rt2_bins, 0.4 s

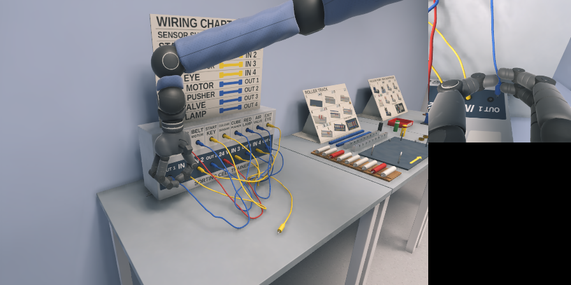R 815 -140 96, 5 -1 -100, 26 96 0, 0, tips 0 -14 159, 15 5 160, -15 12 160. Base. Camera 295 329 493, 58 -74 -36, -79 -61 -1

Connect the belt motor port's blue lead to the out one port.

0 131 118 114 128 128 128 255 128 128 128 128 128 128 128 128 128 128 128 128
